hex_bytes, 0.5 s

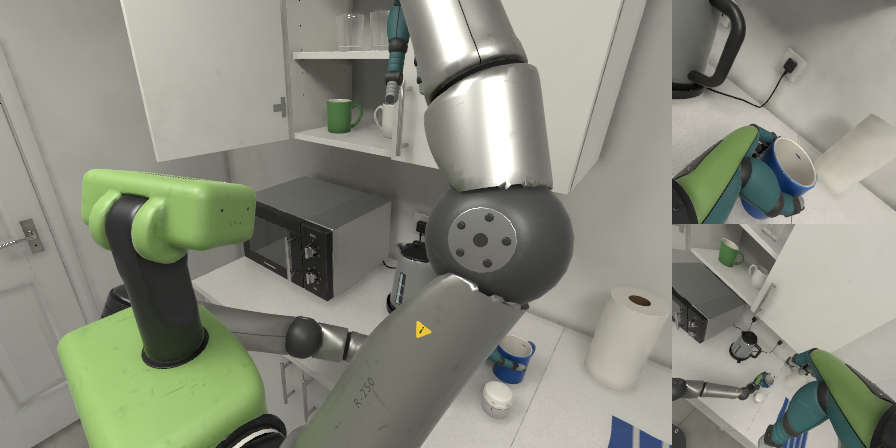R 99 44 503, 0 100 0, 56 0 83, 96, tips 15 -12 123, 21 106 124, 4 106 125, -13 107 122, -28 104 102. L 442 689 682, 96 26 -13, -14 0 -99, 74, tips 15 -5 125, 21 -97 127, 4 -90 125, -13 -91 121, -27 -91 108. Camera 758, 0 43 90, 100 1 0

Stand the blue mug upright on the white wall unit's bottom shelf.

7FF800800800800800000800800800800800800800800800800800800800800800939811779800800800627800800800800800800800800800800800800800800800
